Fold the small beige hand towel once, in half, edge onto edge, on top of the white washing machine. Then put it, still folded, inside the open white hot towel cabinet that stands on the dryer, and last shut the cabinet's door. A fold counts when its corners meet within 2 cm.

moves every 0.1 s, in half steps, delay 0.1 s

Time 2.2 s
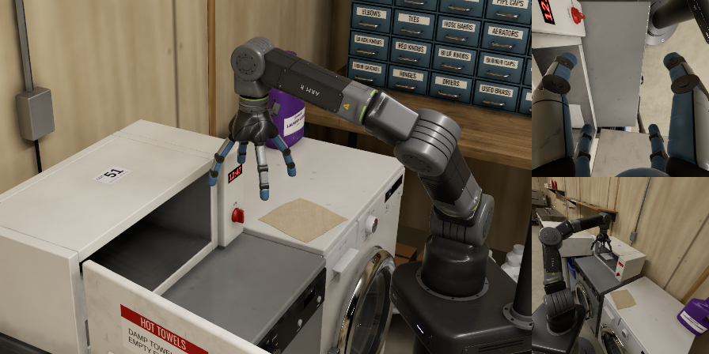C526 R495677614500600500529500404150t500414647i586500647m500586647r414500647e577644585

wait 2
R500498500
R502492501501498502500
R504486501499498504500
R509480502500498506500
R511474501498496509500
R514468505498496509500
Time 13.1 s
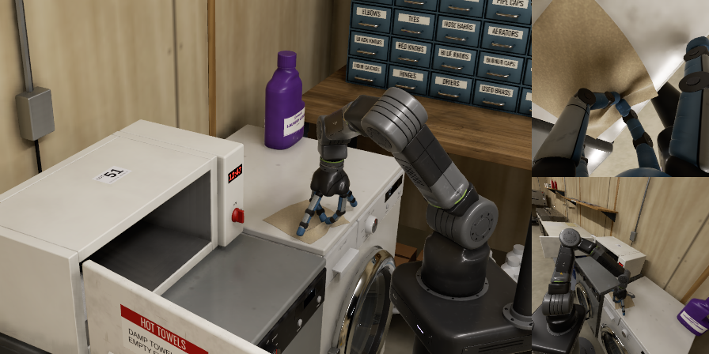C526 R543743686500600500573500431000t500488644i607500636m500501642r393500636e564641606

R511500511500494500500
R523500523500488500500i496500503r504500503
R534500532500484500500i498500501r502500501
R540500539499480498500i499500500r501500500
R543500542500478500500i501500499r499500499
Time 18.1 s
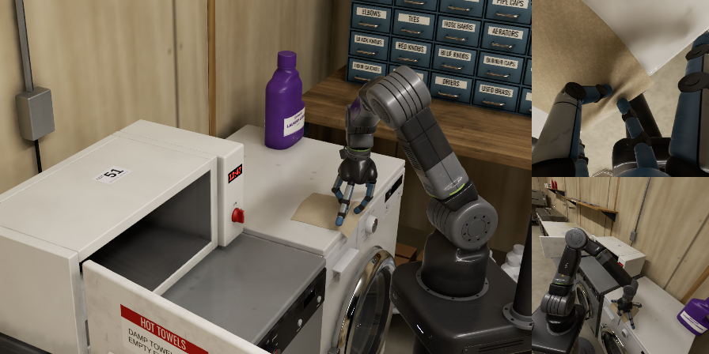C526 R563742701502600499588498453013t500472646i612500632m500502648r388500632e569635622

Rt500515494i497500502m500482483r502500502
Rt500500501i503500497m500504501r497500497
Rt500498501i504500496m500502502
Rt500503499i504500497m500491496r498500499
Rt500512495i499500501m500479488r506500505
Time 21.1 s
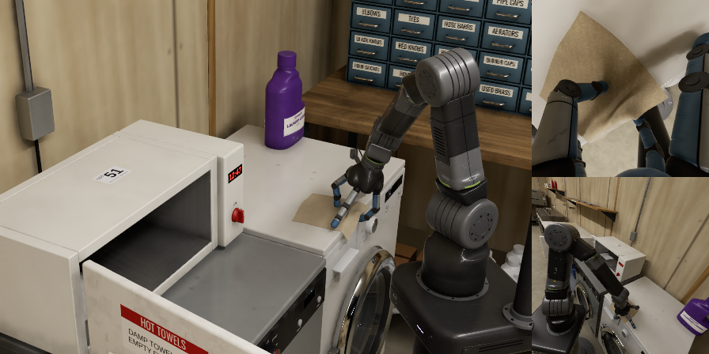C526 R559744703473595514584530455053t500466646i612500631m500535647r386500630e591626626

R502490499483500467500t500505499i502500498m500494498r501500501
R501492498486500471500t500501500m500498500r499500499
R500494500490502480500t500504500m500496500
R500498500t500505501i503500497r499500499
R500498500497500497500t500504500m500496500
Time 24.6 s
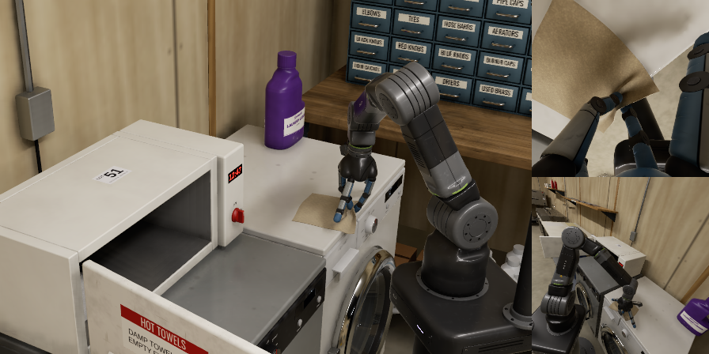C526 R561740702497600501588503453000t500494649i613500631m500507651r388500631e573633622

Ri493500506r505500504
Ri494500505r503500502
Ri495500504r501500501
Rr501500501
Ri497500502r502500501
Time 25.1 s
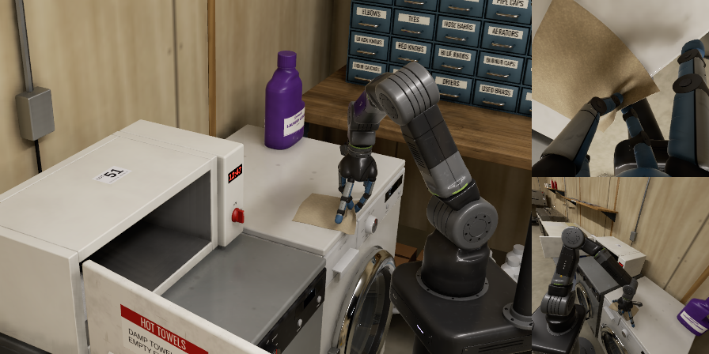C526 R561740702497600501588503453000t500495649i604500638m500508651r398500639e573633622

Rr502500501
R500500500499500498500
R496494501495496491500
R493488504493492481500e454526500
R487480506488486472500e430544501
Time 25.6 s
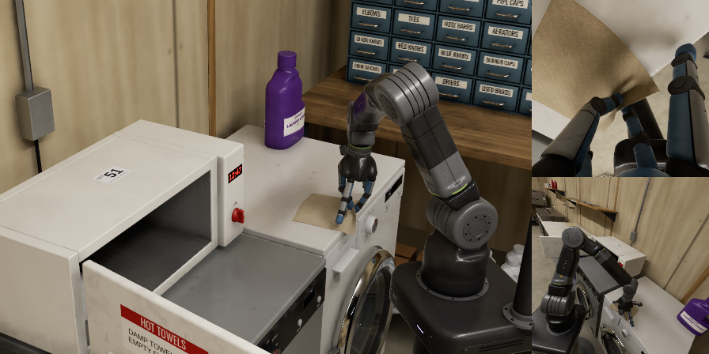C526 R561740702499600500589501454000t500495649i599500641m500508651r404500643e572634622

R483478505484486465500e421552507
R477478508481488462500e422558517
R472480512482492459500e417570523
R463484515482494459500e412584528
R455490517482498459500e421586536
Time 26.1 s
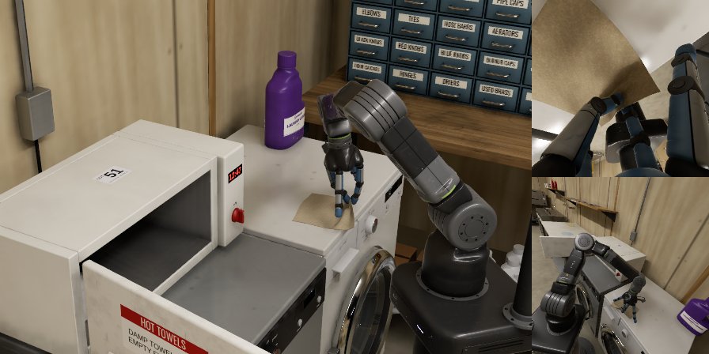C526 R558735703524596490589474463000t500495649i599500642m500508651r404500643e556645624

R450496520485500461500e432586548
R448502521485500463500e439590550
R446510521487500468500e447592548
R447516519489500476500e459582547
R449522518493500483500
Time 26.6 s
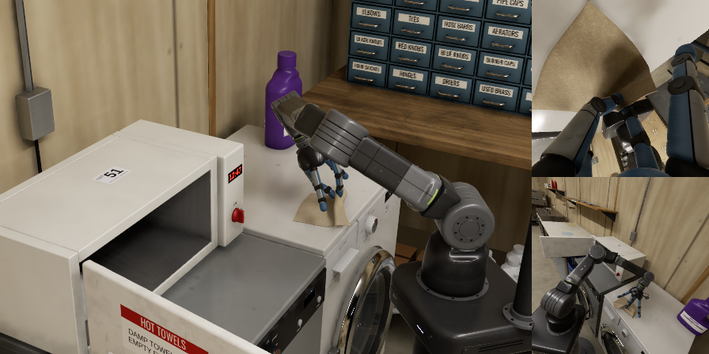C526 R548734707552583479577444469000t500495649i599500642m500508651r404500643e540665634

R453524517495500489500
R457524518
R461522517
R468518513
R477512508
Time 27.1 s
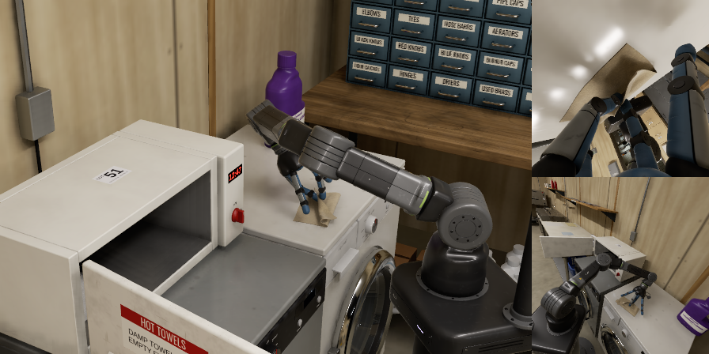C526 R538739711559577476572437472000t500495649i599500642m500508651r404500643e536677643

R488508503
hold
hold
hold
hold
hold
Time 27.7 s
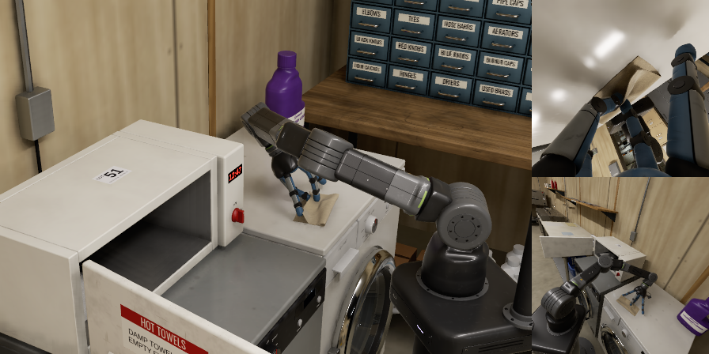C526 R535740712558578476572437472000t500495649i599500642m500508651r404500643e536678645

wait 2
R497500503t500521487i503500498m500469480r497500498
R495502504t500515491i504500497m500477486r488500492
R493502504t500501496i511500492m500494493r484500488
R492500502t500490498m500507495
R487498506504500507500t500482499m500513495r492500493
R479494508506500515500t500482499m500516497
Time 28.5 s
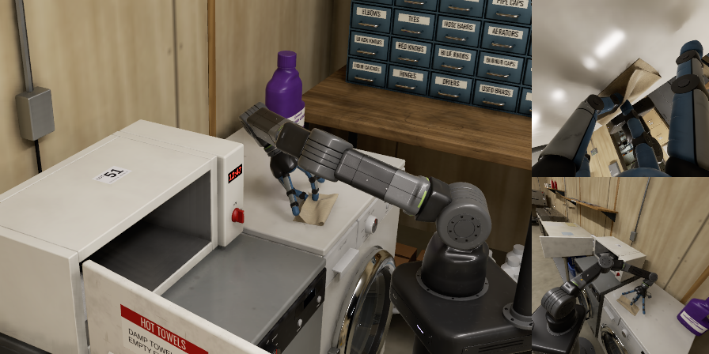C526 R533741713558578476572437472000t500493646i606500637m500509648r394500636e536679646

R474486511511500524500t500492500i504500496m500510501
R470478512512500530500i504500496m500503501
R475464509514500536500t500501501
R481454507515500537500t500501500i505500495r492500493
R492446502515500539500t500506498i504500496m500493497r494500495
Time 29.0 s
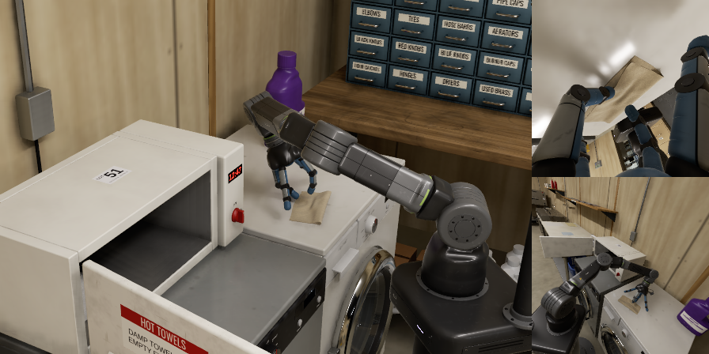C526 R528737715544588482582453467027t500478647i609500634m500521646r393500636e538672643

R500446500515500539500t500499500m500502501r496500497
R511446495515500539500r496500496
R519448493515500537500t500496501m500505502
R523452492513500534500r496500496
R519462493512500528500t500499500r498500498
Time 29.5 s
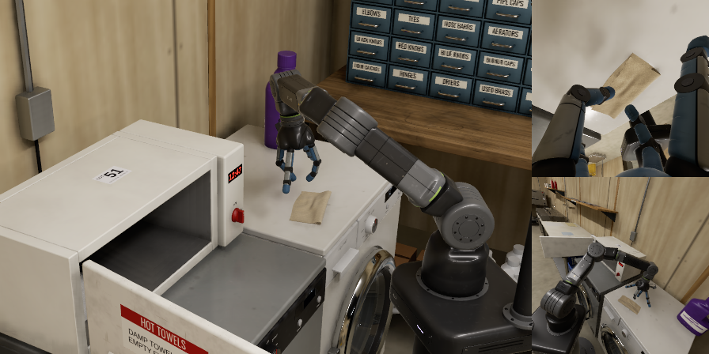C526 R527726715515599494592484463028t500478646i609500634m500522647r390500633e546655633

R513476494507500519500m500501500
R506490498
Rr498500498
hold
Rr497500497
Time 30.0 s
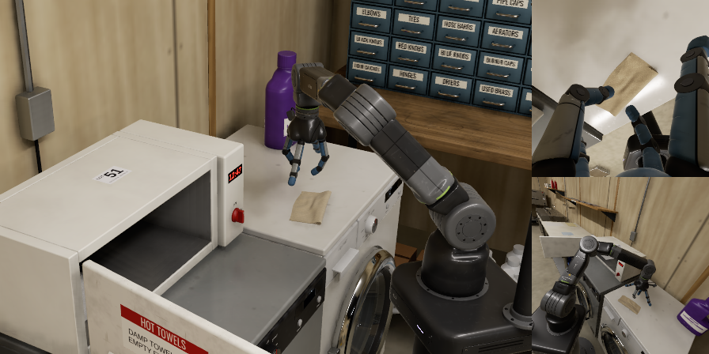C526 R529720715501600499593498463031t500477646i608500634m500523647r392500635e553647627

R499502498500504500500t500503500i506500495m500497500r493500494
R499506490500518500500t500508500m500491500
R501514481500536500500t500505500m500495499
R500522471501556498500t500505498i502500498m500491496r497500497e480522466
R501526465501568498500t500502500i501500499m500497500r497500497e478528458
R500528461502576499500t500504501i501500499m500497501e477530454
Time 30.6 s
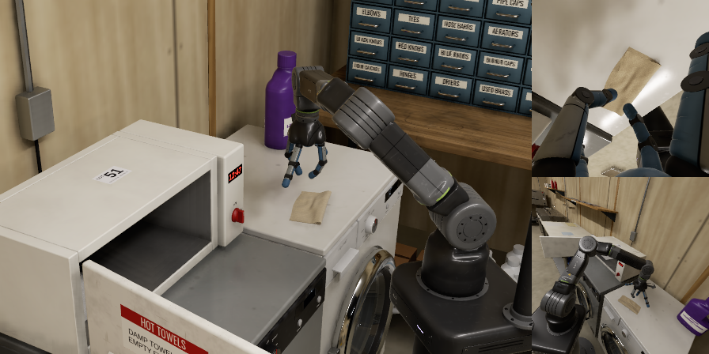C526 R530723712501600499584498446017t500483646i614500630m500516646r388500632e552649625

R501528460502578499500
R501530460502578499500t500501499m500498499
R501528460500578500500t500508496i497500502m500488494r498500498
R501528458500576500500t500501500i500500499m500498500r496500496
R501528458500576500500t500504499i499500500m500496498r497500497
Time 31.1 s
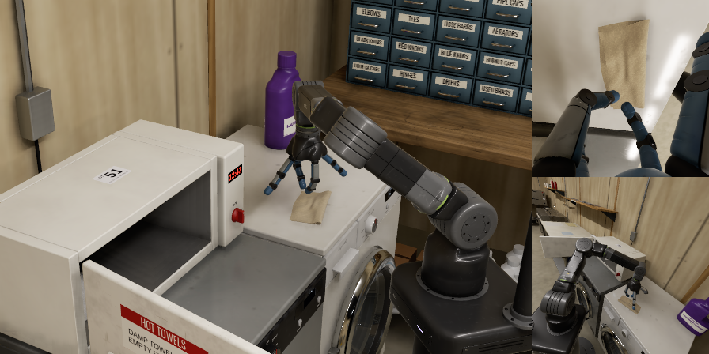C526 R530729703501600499539499408007t500488645i614500630m500511645r389500633e547656614

R501532458501576498500t500507496i497500503m500491495r499500499
R502534462501574498500t500498501i501500500m500503502r496500496
R500542471501558498500i502500499r496500496e483540469
R502546483500536500500r496500497e484532481
R500542492500516500500i501500499
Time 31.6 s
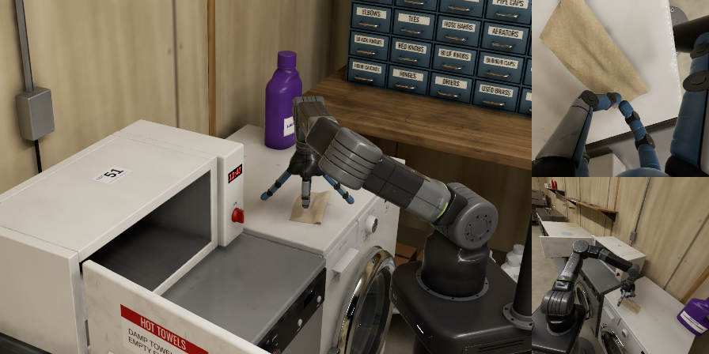C526 R530736694502600499484499401003t500490646i614500630m500509645r391500634e544663605

R501532498
R501518498r496500496
R506508498500496500500
R511504495500486500500i502500498r496500496
R519504493500478500500r498500498
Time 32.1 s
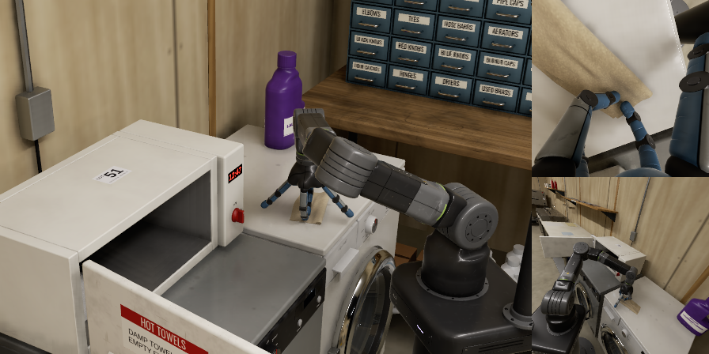C526 R530742693502600499477499403006t500488646i613500631m499511646r389500632e542666604

R526502491498470501500m501502501
R529502492498470501500t500499501
R521502494498478501500
R512502497500488500500r498500498
Rt500499501m501502501r495500496
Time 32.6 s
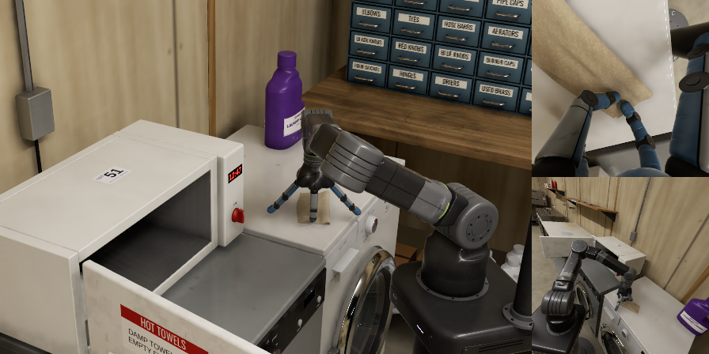C526 R535742692501600499495499400006t500489646i613500631m500511646r390500633e545663603

hold
Rm501503501
R502504499499498498500t500498501m501503502
R512504497499488498500r498500498
R524504496499476498500
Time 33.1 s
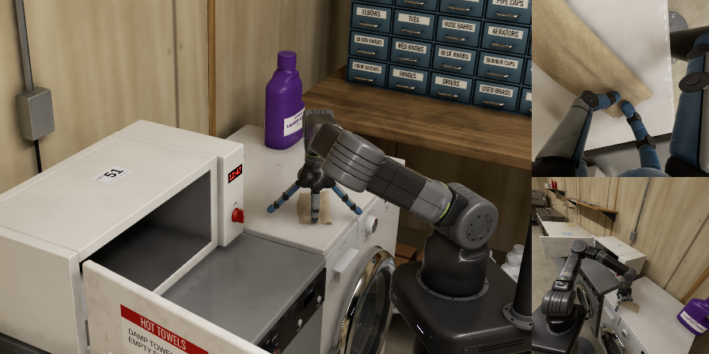C526 R535742692501600499497499400007t500489646i613500631m500512646r387500631e545662603

R536502496498464501500
R541502499498458501500t500498501r497500498
R546502502498454501500
R546502502500452500500r498500498e516476506
R547502506500452500500
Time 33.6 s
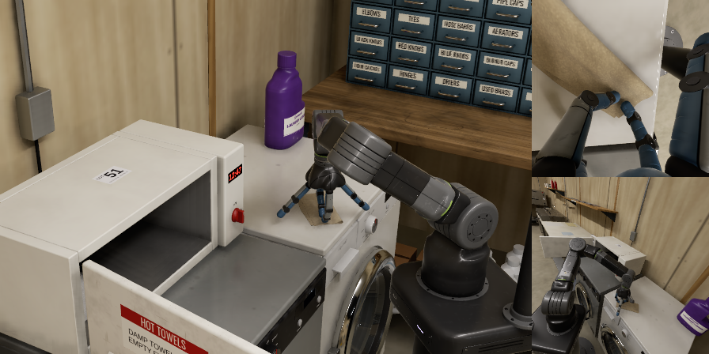C526 R542742691501600499522498403007t500488647i613500631m500512647r386500630e549657603

R546502508500452500500
R543502513500452500500
R544502517499452498500
R541502520499452498500
R541502522498452499500
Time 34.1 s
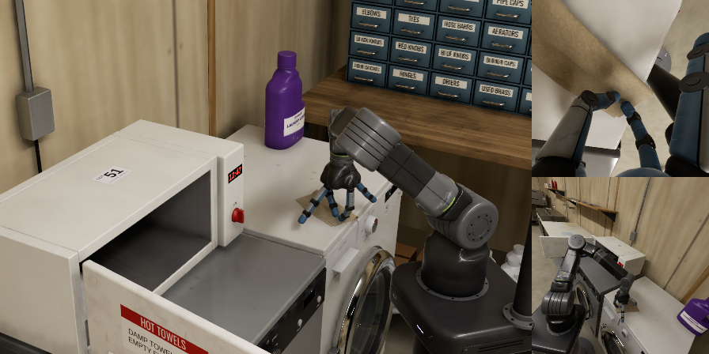C526 R552742693501600499556499417007t500488647i613500631m500512647r385500629e553651607

R538502525498452501500
R537502527498452501500
R532502526500456500500m501503501
R528502526500462500500
R520502521500470500500t500498501
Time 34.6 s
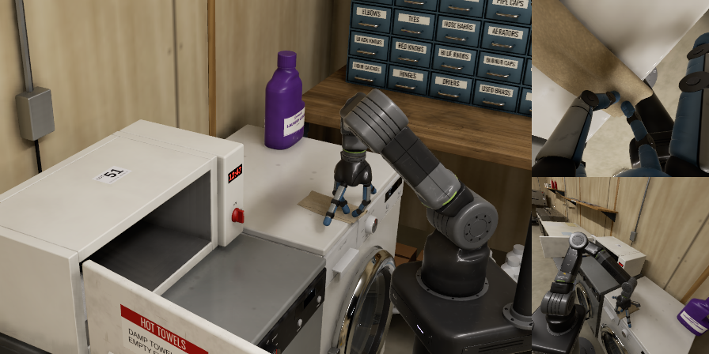C526 R560742698502600499581498442008t500488647i613500631m500512647r385500629e557645615

R515502517500476500500t500495501m499502500
R511498509503488503500t500491500m499504499
R511496501504500507500t500494501m499500499
R513496494508504514500t500490500m500505499
R514500492510504520500t500498500m500503500
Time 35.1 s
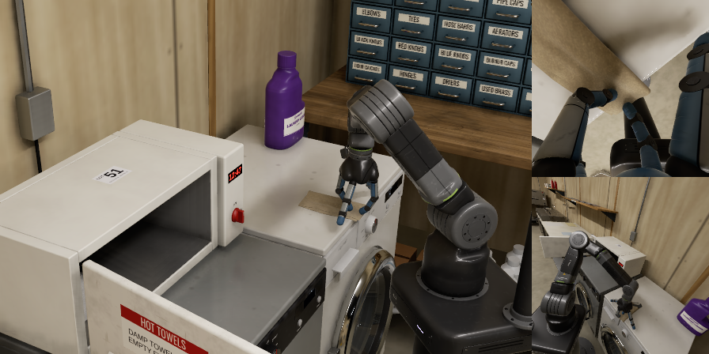C526 R563742702500600500589500454018t500482647i613500631m500516647r385500629e560641618

R511504495513500525500t500495499m500508500
R504508499514500527500t500500499m500504500
R496512501516500529500t500494500m500508500
R493516504516500529500t500498500m500503500
R489516505514500529500t500493500m500508500
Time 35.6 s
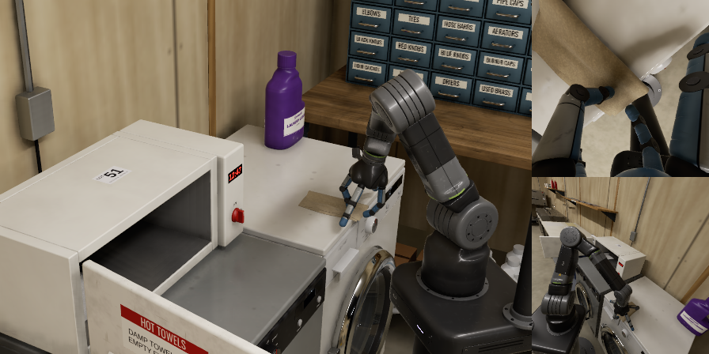C526 R564743701481598510586521454030t500476646i613500631m500523646r385500629e571634616

R488516508514500527500t500490500m500511500
R482510509510500520500t500486500m500515500
R478504510t500499500m500502500
R480496510499500498500t500499500m500501500
R491490505495500489500t500502500i502500498m500497500
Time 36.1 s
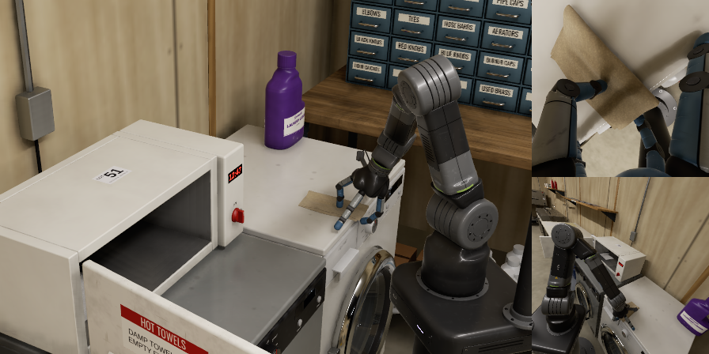C526 R561746703464592518581540457057t500463647i613500631m500536647r385500629e583628622

R499488502490500480500t500505500m500495500
R502488499487500477500t500504499i501500499m500495499r502500501
R502488499486500473500t500509497i499500501m500487496r506500505
R504488499487500475500t500510497i496500504m500485495r506500505
R503488497487500477500t500513496i494500505m500482493r506500505
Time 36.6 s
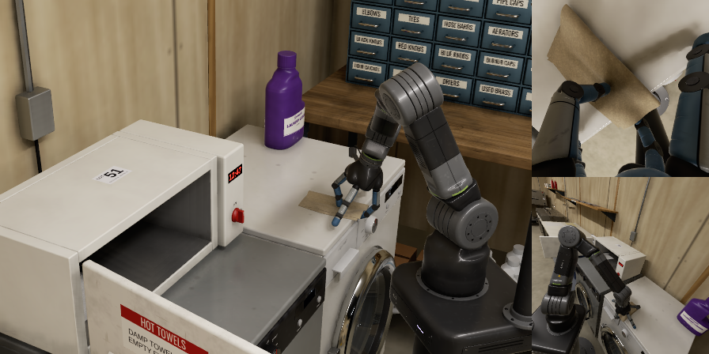C526 R560743703477597512585526455042t500470645i612500632m500529645r387500630e573633619

R504490499491500482500t500508498i494500505m500489496r506500505
Rt500505499i495500504m500493498r507500505
Rt500504499m500495499r507500504
Rt500495504i509500492m500508506r491500493
Rt500496505m500508507r488500491
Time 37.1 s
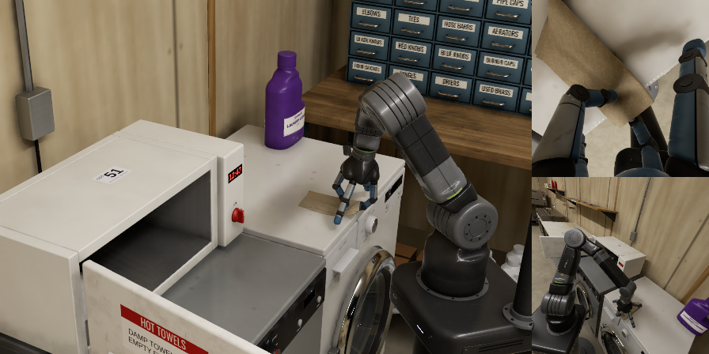C526 R561741703489599506588512453013t500483642i605500638m500512640r397500638e566638618

Rt500496504m500509505
Rt500504499i505500496m500494498r499500499
Rt500501500i505500495m500500501r500500499
Ri504500496m500501501r499500499
Ri504500497r496500496
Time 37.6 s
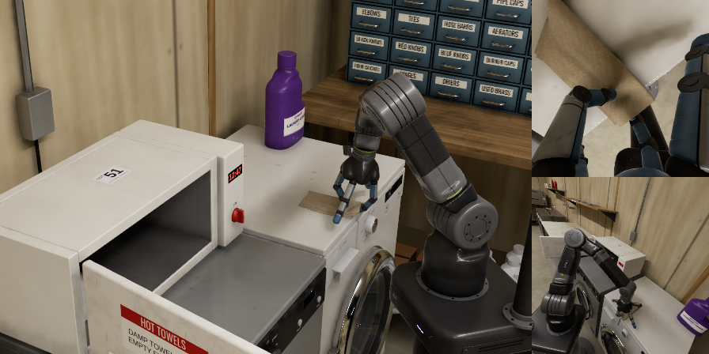C526 R561741703489599506588512454019t500482645i612500632m500516645r389500632e566638618

Ri502500498r497500498
Ri504500497r496500496
Rt500503500m500497500r497500497
R499498498t500502499i500500499m500496498r499500499
R501496498501500502500t500507497i497500502m500490495r504500503
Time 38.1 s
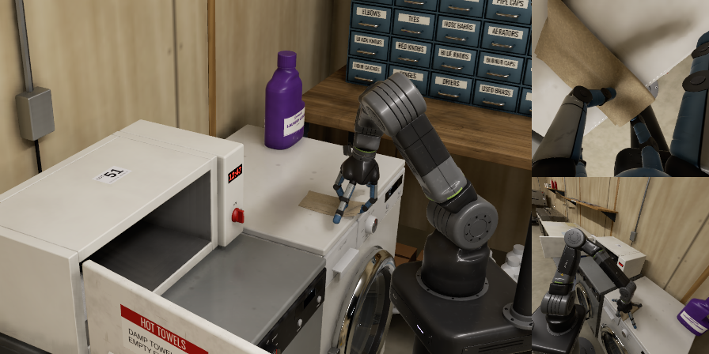C526 R561741703489599506588512454023t500481647i615500629m500519647r386500630e566637618

Rt500504500i501500499m500496500r499500500
R504496499m500499502r499500499
R502496499499500498500t500501502m500500503
R502496499496500493500t500503501m500497501
R498498501495500489500t500504500m500495500
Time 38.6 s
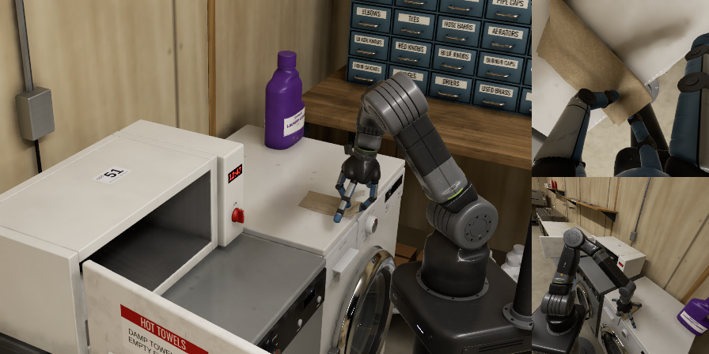C526 R561741703489599506588513454012t500486646i612500632m500514647r386500629e567637617

R498498501492500488500t500505500m500494500
R496498501495500489500t500505500m500494500
R498498501495500491500t500505500m500494500
R498500501496500495500t500505500m500494500
R501498502497500497500t500507499m500492501
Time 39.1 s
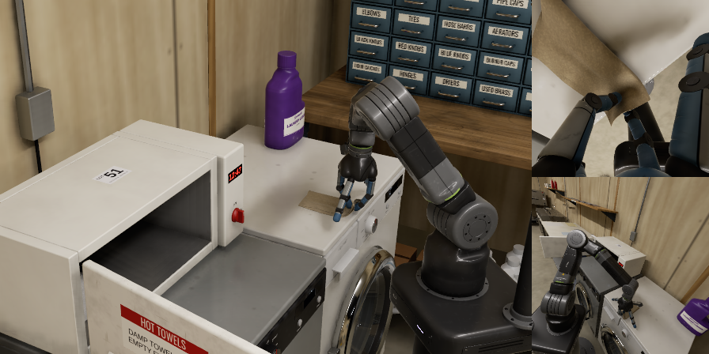C526 R561740703497600502588504453000t500492647i612500631m500508648r386500629e562640618

R499490502497500497500t500508498m500491500
R495480504499500496500t500509495m500487493r501500501
R493468504t500516491i499500501m500475487r504500504
R489458505499500496500t500522486i495500504m500466479r506500505
R486444508i493500506r506500505
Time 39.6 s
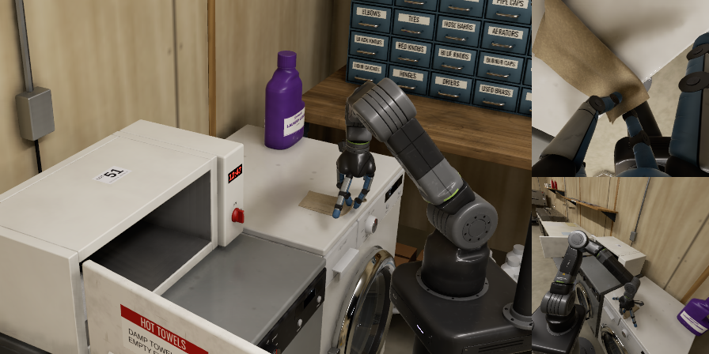C526 R560737703500600500588501453000t500493649i612500631m500508651r387500630e561641618

R482434509i493500506m500466479r506500505
R478424512501500502500t500523486i493500505r506500505
R475418513501500504500r507500505
R473412516502500506500
R471412514502500506500
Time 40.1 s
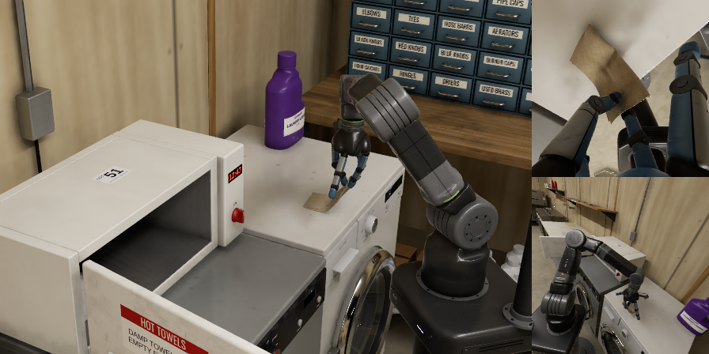C526 R556722705500600500588500453000t500492649i600500640m500506651r396500638e563640616

R465412508504500507500r504500502
R461418500505500509500r504500502
R458428489505500511500i503500498r505500503
R457442481505500509500r505500503
R461456478504500507500
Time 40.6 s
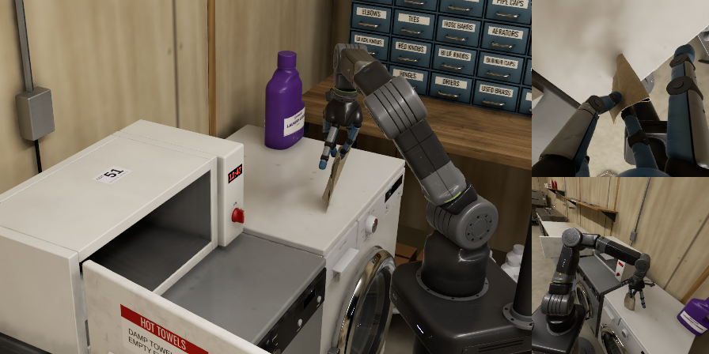C526 R548703707494600503588507453000t500492649i598500642m500506651r403500642e566638614

R470470483502500506500r502500501
R485484492501500504500
hold
R498498499r501500500
hold
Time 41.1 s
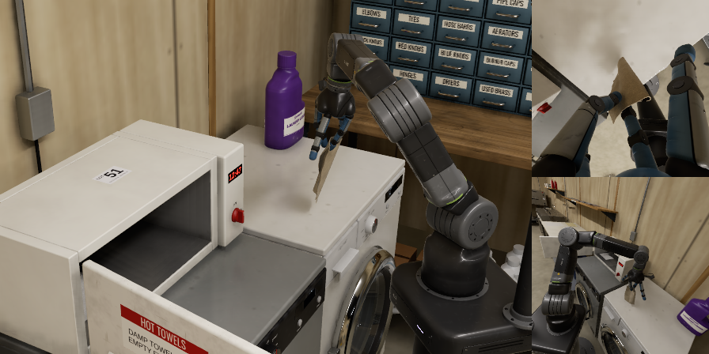C526 R542697703490599505588512453000t500492649i598500642m500506651r406500644e567638610

Rr502500500
Rr503500501
hold
hold
hold
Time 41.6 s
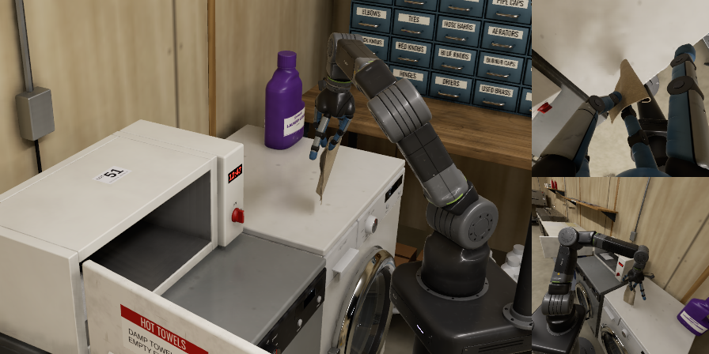C526 R542697703490599505588512453000t500492649i598500642m500506651r410500645e567638610

hold
hold
hold
hold
hold
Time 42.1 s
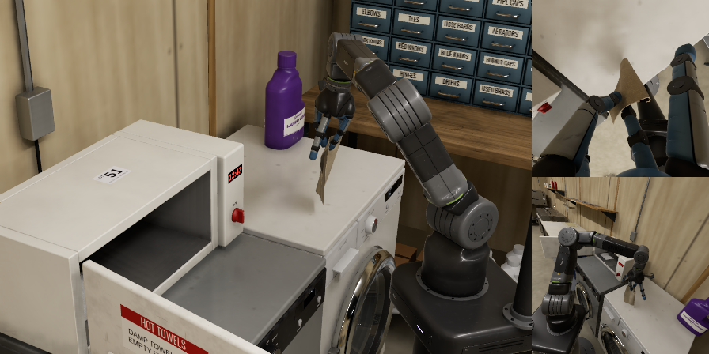C526 R542697703490599505588512453000t500492649i599500642m500506651r410500645e567638610

hold
hold
hold
hold
hold
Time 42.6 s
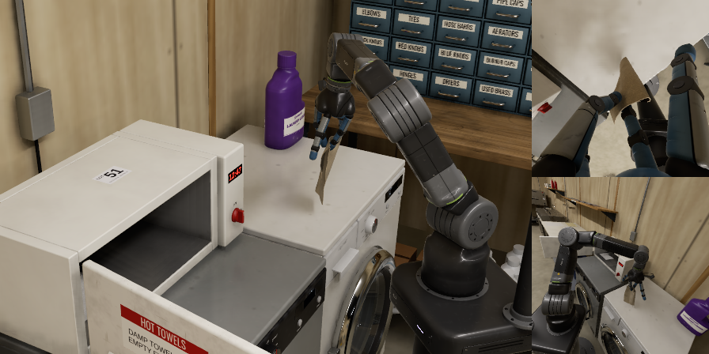C526 R542697703490599505588512453000t500492649i599500642m500506651r410500645e567638610

hold
hold
hold
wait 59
R491500484501500504500
R482500464504500505500
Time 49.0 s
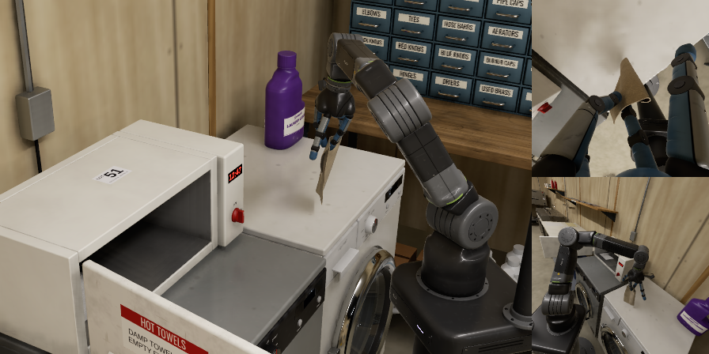C526 R542697703490599505588512453000t500492649i599500641m500506651r410500645e567638610

R468498436505500509500
R459498418508500512500
R449498400507500517500
R444500389509500518500
R441500384509500518500
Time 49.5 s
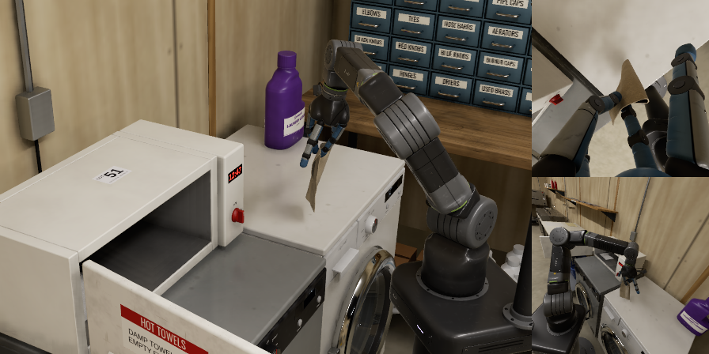C526 R535696690482598510586520454000t500492649i599500641m500506651r410500645e570642595

R438498382509500518500
R436498383510500520500
R435500383510500522500
R431502386511500524500
R429504387511500524500e547578421
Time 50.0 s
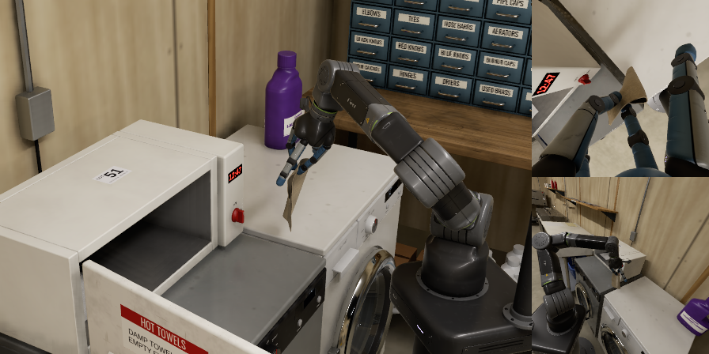C526 R520696664468593518582537456000t500492649i599500641m500506651r410500645e578655571

R428502389511500526500
R427504387513500525500
R426504390514498527500
R425504388514498527500
R426504390514498527500
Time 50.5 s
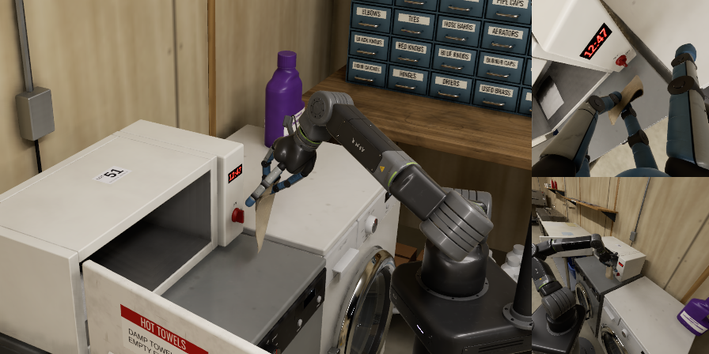C526 R503696639451583527573556461000t500492649i599500641m500506651r410500645e589673555

R426504390514500527500
R422508397514500527500e524590473
R417514409515500531500
R408524438516500535500
R404534466518498536500
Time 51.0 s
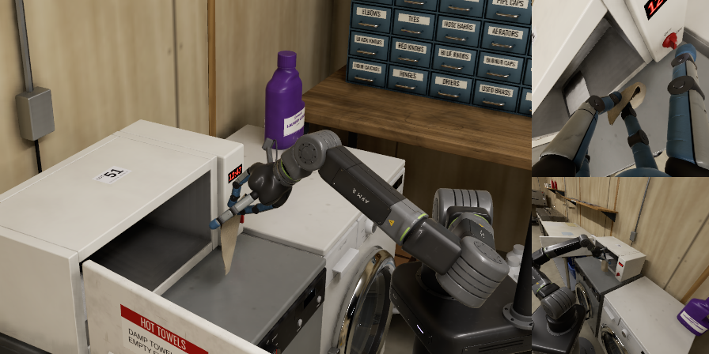C526 R485697616435567535559574468000t500492649i599500641m500506651r410500645e596693547

R404540498518498536500
R409544517518500534500e465584508
R415546530515500531500e458580514
R420550533514500527500
R425552535512500522500
